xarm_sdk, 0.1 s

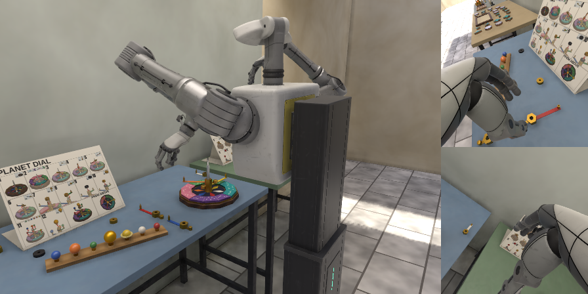R 410 -524 522, 0 0 -100, 100 0 0, 104, tips 9 -10 133, 25 112 135, 7 113 135, -11 113 131. L 507 55 218, 31 1 -95, 0 -100 -1, 44, tips 14 -21 134, 26 -81 136, 7 -81 135, -11 -43 71. Base. Camera -415 874 611, 59 -76 -26, -79 -61 -1
right.set_servo_cartesian([409.9, -523.6, 521.6, -179.8, 0.0, 90.0])
right.set_gripper_position(850)
right.move_thumb(8.8, -9.9, 133.1)
right.move_index(24.9, 112.2, 134.9)
right.move_middle(6.5, 112.7, 135.3)
right.move_ring(-11.4, 113.1, 131.3)
left.set_servo_cartesian([506.6, 55.5, 218.1, -179.4, -17.9, 0.0])
left.set_gripper_position(361)
left.move_thumb(13.7, -20.6, 133.7)
left.move_index(26.1, -80.8, 135.5)
left.move_middle(6.9, -81.0, 135.3)
left.move_ring(-10.7, -43.5, 71.4)
base.move(0.0, 0.0, 0.0)

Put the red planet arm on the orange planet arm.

right.set_servo_cartesian([408.5, -524.3, 521.8, -179.9, 0.0, 90.0])
left.set_servo_cartesian([505.6, 54.9, 218.4, -179.3, -18.0, -0.1])
left.set_gripper_position(362)
left.move_thumb(14.0, -20.4, 133.8)
left.move_ring(-10.7, -43.5, 71.5)
base.move(12.5, 36.7, 0.1)
